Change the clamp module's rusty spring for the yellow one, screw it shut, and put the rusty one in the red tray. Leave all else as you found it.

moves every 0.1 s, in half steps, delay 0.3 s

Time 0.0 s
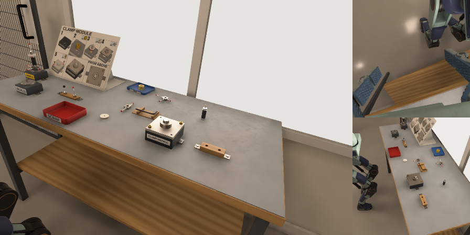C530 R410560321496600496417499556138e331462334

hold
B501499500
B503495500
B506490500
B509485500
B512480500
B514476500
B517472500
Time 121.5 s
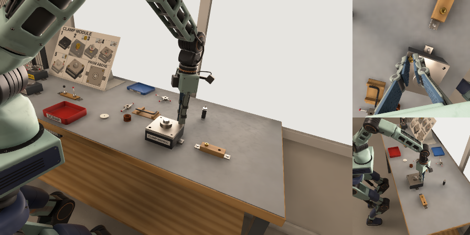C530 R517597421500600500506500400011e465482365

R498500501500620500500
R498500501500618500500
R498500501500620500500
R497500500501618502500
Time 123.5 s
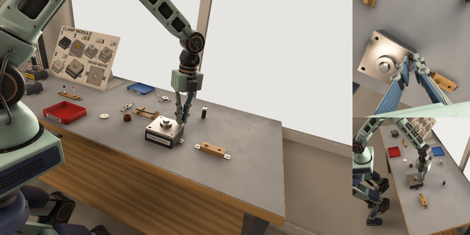C530 R515597421500600499596500527011e446480397

R501504502500556500510
hold
hold
hold
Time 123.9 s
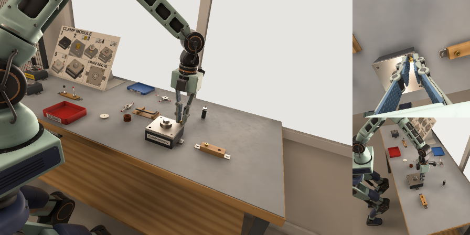C530 R516597421500600500586500449012e443482403

hold
R500500500500450500500
R500498500500400500500
R502498499500384500500
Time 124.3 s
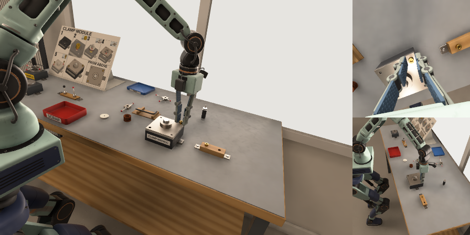C530 R516598422500600500581500442021e443483404

R500500500500382500500
R499500498500382500500
R499498498500382500500
R500498500500382500500
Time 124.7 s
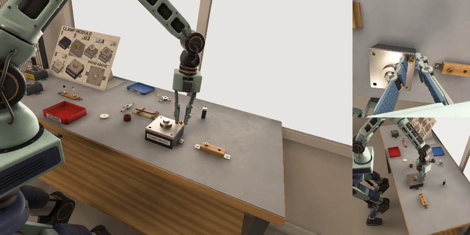C530 R516598421500600499600500508021e445481399

R498500501500382500500
R500500500500382500500
R500500497500384500500
R500500500498382501500
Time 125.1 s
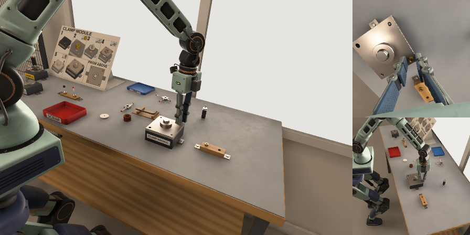C530 R515598420501600499555500584021e449479393

R498500501498382501500
R498502501501382502500
R500502500501380502500
R502500499500380500500
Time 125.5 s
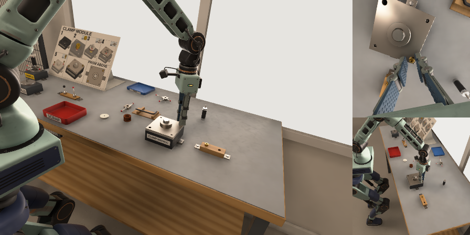C530 R515598419501600500469501595021e452478386

R501498502500384500500
R500498500500380500500
R500498500500382500500
R499498498500384500500
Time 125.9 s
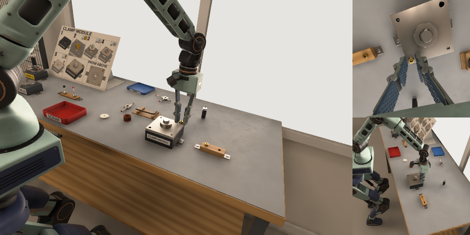C530 R517598419500600501403500524021e457479379

R500500500500384500500e521506464
R500500500500380500500
R502500499500384500500
R500500500500400500500
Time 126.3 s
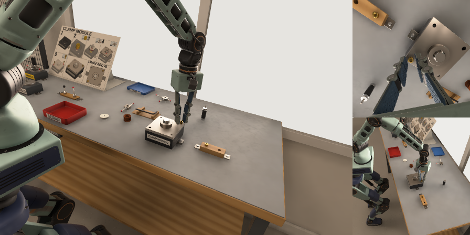C530 R517597420500600500414500448021e459479374

R500500500500424500479
R500500500500454500500
hold
hold
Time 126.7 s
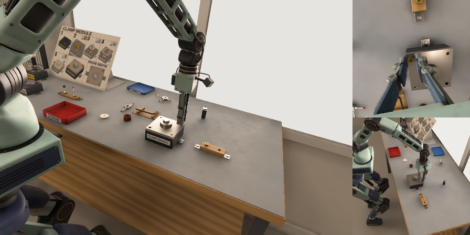C530 R517597421500600500478500403021e463481368

R500500497501510502500
R502500499500550500500
R500502500500594500500
R500502500500618500500
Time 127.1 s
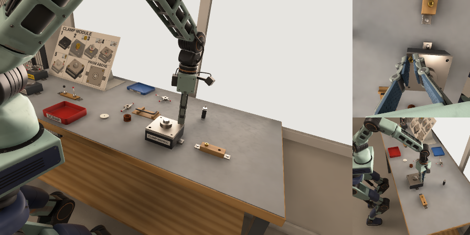C530 R517597421500600500490500401011e464482366

R500502500498618501500
R500502500498616501500
R500502500500620500500
R500502500499618498500
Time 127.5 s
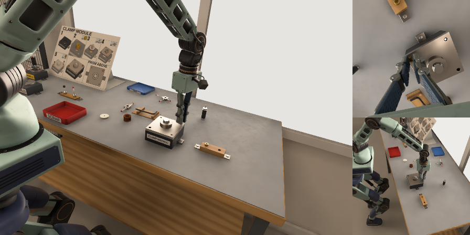C530 R518597420500600501428501431011e462480370

R500500500498618501500
R500500500498618501500
R499502498500618500500
R499500498499618498500
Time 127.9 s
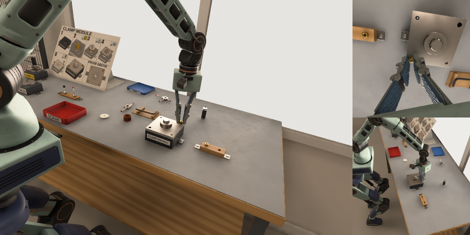C530 R517597419500600501401500513011e458479377

R500500500498618501500
R500502500498618501500
R499502498500620500500
R499502498499620498500
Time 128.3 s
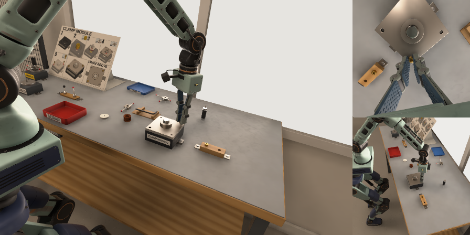C530 R516597419501600500448500586011e454478383

R499502498500618500500
R499502498500618500500
R500502500498618501500
R500502500498618501500e488508527
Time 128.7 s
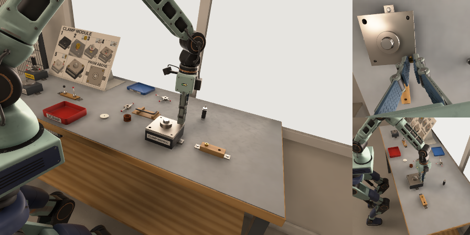C530 R515597420501600500535500594011e450479390

R500502500498616501500
R500502500499618498500
R500502500499614498500
R500502500500600500500
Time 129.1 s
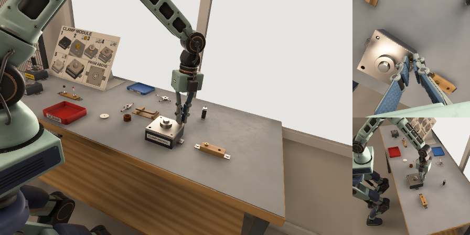C530 R515597421500600500595500530011e447480396

R499502498498578501514
R499502498498546501510
hold
hold
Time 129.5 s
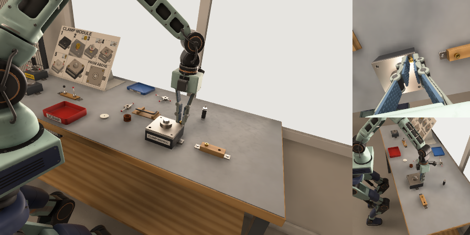C530 R516597421499600500588501453011e444482402

hold
hold
R501500502500450500500
R500500500500400500500
R502500499502382499500
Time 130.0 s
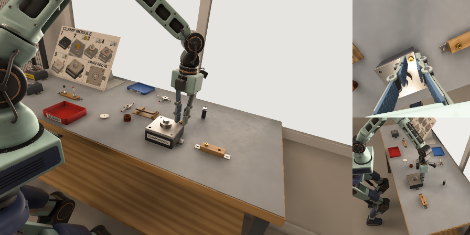C530 R516598421499600499581501442021e443483404

R502498499502382499500
R500498500500380500500
R500498500500380500500
R500500500500380500500
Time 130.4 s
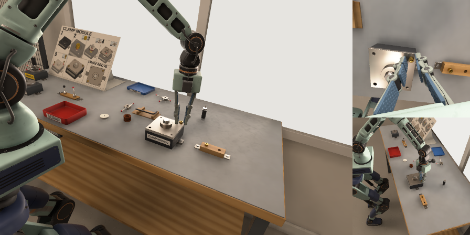C530 R515598421500600499600500508021e445481399

R500500500500382500500
R500500500500384500500
R500500500500380500500
R500500500500382500500
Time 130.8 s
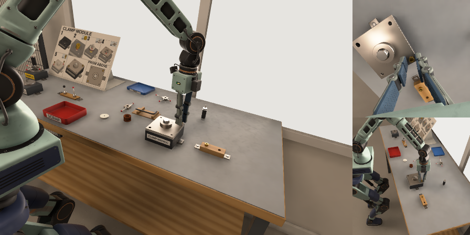C530 R515598420501600499555500583021e449479393

R500500500500382500500
R500500500500382500500
R500500500498384501500
R500500500498382501500
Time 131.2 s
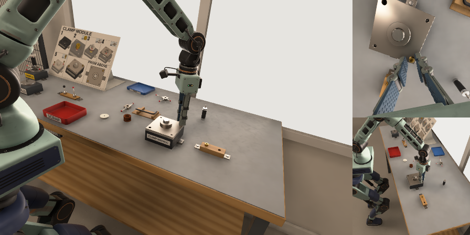C530 R516598419501600500469500595021e452478386

R500502500501380502500
R500502500501382502500e522504466
R500500500500382500500e522506466
R500498500500382500500
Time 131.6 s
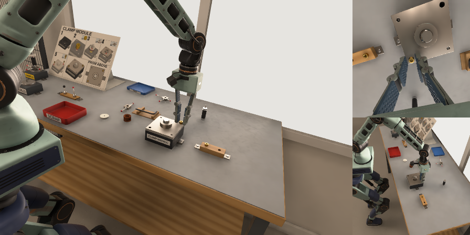C530 R517598419501600500406500535021e456478381

R500500500500382500500
R500500500500384500500
R500500500500384500500
R500500500500398500500
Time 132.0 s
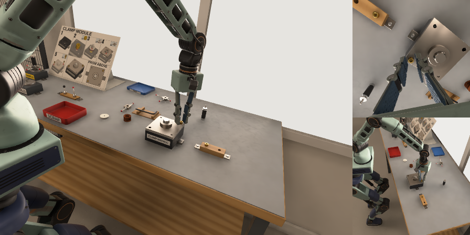C530 R518598420500600500421500439021e461480372

R500500503500420500479
R500500503501456502500
hold
hold
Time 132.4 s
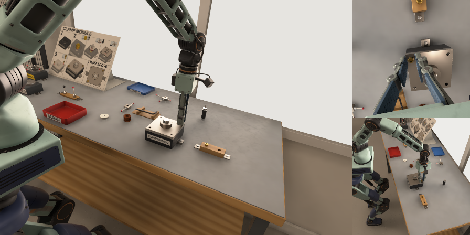C530 R517598421499600500484500401021e464482367

R500500500500510500500
R500500500500550500500
R500500500500594500500
R500500500499616498500
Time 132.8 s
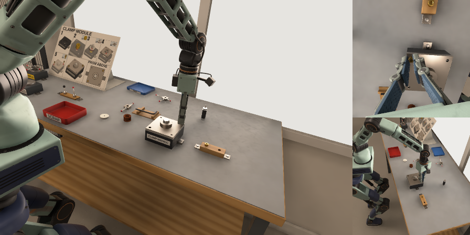C530 R517598421499600500490500401011e465482366

R500500500499618498500
R500500500500618500500
R500500500500618500500
R500500500500618500500
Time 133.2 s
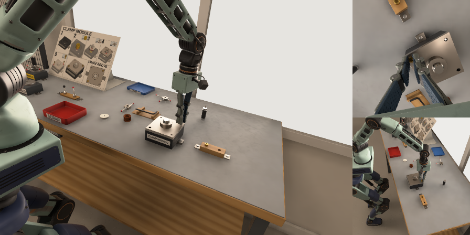C530 R518598420500600501428500431011e462480371

R500500500500618500500
R500500500498618501500
R500500500498620501500
R500500500500618500500
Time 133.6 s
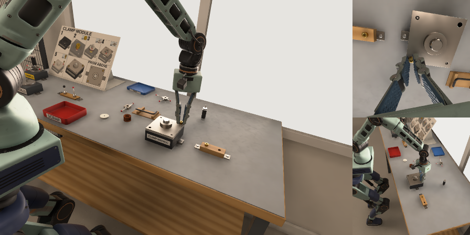C530 R517598419500600501401500513011e458479377

R500500500500616500500
R500502500500618500500
R500502500500618500500
R500500500498616501500
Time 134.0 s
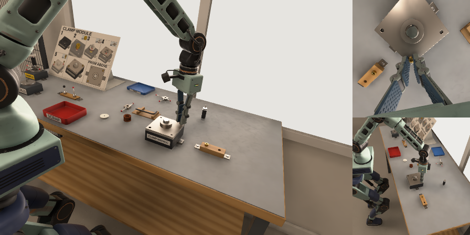C530 R516598419500600501459500591011e453478385

R500500500498616501500
R500500500499620498500
R500502500499620498500e485504524
R500502500500618500500
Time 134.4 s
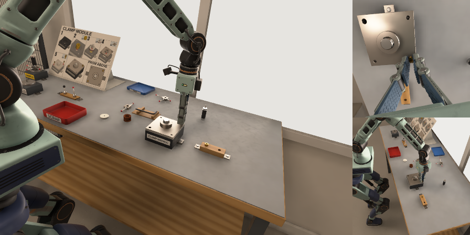C530 R515598420500600500534500594011e451479390

R500502500500618500500
R500502500500620500500
R502502499498616501500
R500502500498602501500
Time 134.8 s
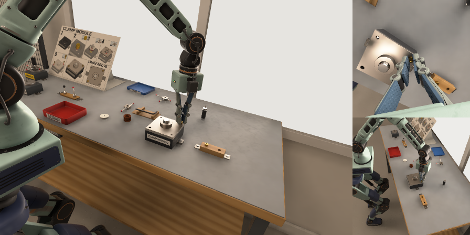C530 R515598421500600500595500530011e447480395

R500502500499580498514
R500500500499544498510
hold
hold
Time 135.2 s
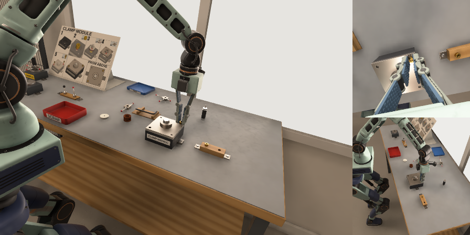C530 R516598421499600500588501452011e444482402

hold
hold
R499502498500450500500
R499502498500400500500
R502500499500382500500
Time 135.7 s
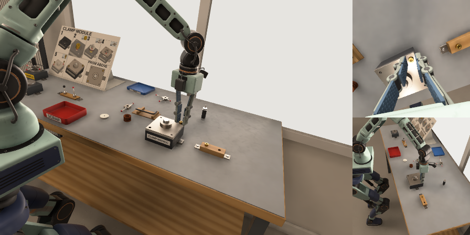C530 R516598421499600500581500442021e443483404

R500498500500382500500
R500500500500382500500
R500500500500382500500
R501500502500380500500
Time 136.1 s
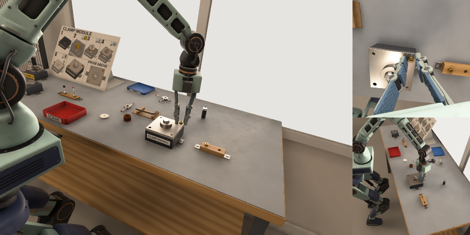C530 R515598421500600499600500509021e445481399

R501500502501380502500
R501500502501380502500
R500500500500382500500
R500498500500382500500
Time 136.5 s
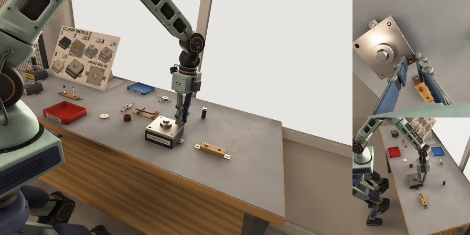C530 R515598420501600499555500583021e449479393

R498498501500382500500
R500500500500382500500
R499500498500382500500
R499502498500382500500
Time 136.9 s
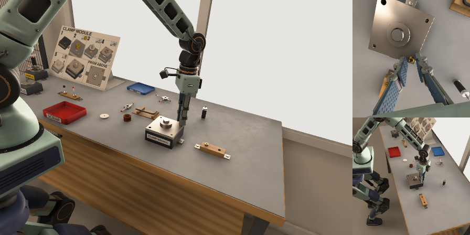C530 R516598419501600500469500595021e452479387

R500502500500382500500
R500502500500382500500
R500500500500384500500
R499500498500380500500
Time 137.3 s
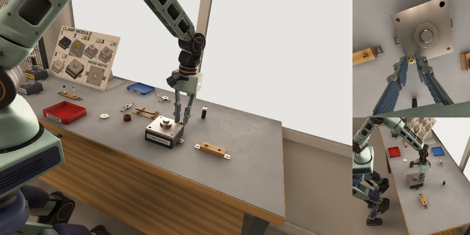C530 R517598419501600501406501534021e456479380

R500500500500380500500e524508465
R500500500498382501500
R500500500500386500500
R500500500500400500500
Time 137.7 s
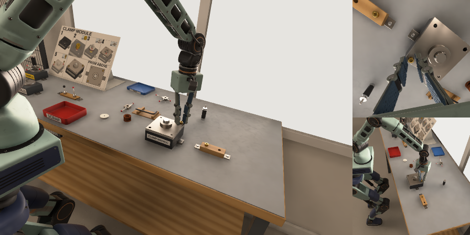C530 R517598420500600501415501447021e459479374

R499500498500422500479
R500500500501456502500
R500500500500486500500
R500500500500498500500
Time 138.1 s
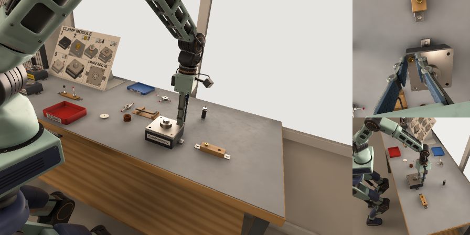C530 R517598421500600500478500402021e464481368

R500500500
hold
R502500499500510500500
R500500497500550500500
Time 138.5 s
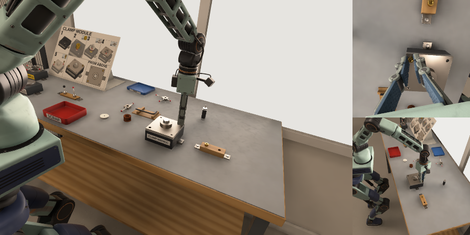C530 R517598421499600500491500400012e465482366

R500500497500594500500
R500500497500616500500
R500500497498620501500
R500500497498620501500
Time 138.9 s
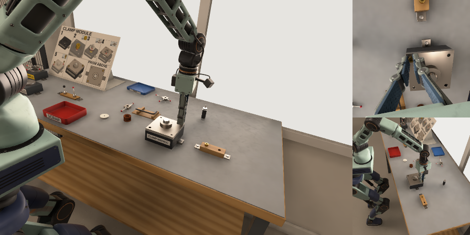C530 R517598421499600501466501406011e464482367

R500500497497620500500
R500500497497620500500
R500500497498620501500
R500500497498622501500
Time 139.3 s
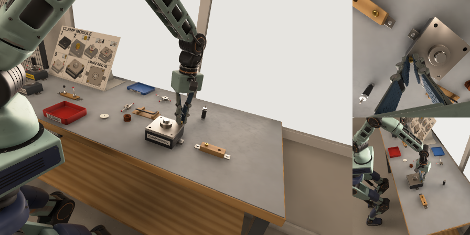C530 R517598420500600502405500468011e460480374

R499500498498622501500
R498500497499620498500
R498502497499618498500
R498500497498620501500
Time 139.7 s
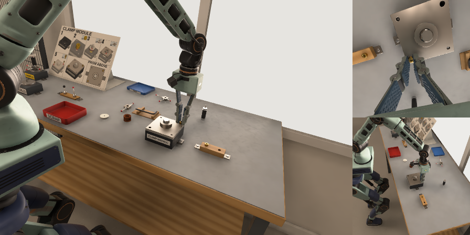C530 R516598419500600501416500555011e456479380

R498500497500620503500
R496500498498620501500
R496502498498620501500
R497502500498620501500
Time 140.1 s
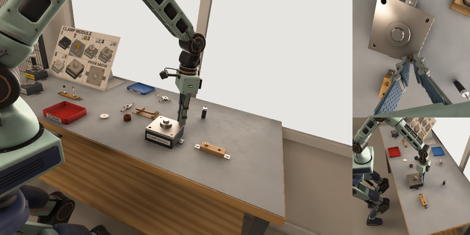C530 R515598419501600500501500600011e452479388

R497502500500618500500e486506525
R497502500500620500500e486506525
R499502498498620501500
R499502498498620501500
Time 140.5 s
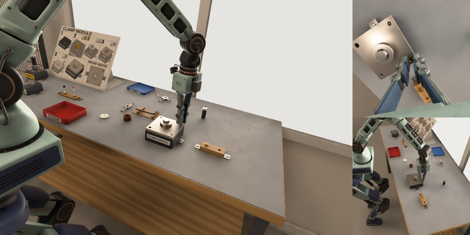C530 R515598420500600500572500569011e449479393

R499502498500616500500
R497502500500598500500
R498502501498578501514
R498502501498546501510
